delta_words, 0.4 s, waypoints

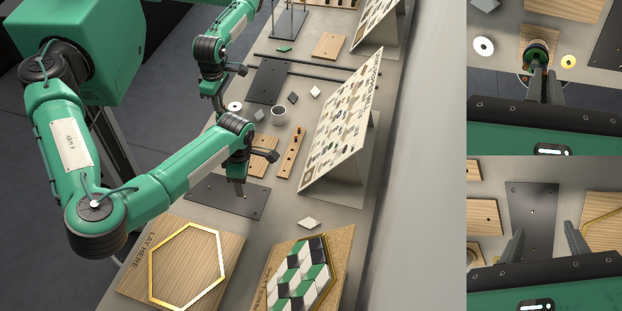R -58 845 607, 0 100 0, -17 0 -99, 60. L -124 807 879, 0 100 0, -38 0 -93, 9. Base. Camera 975, -7 77 64, 100 10 0

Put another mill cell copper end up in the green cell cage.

R right 1 tipaway 0 L left 1 down 16 tipaway 0 close 9 B500500501
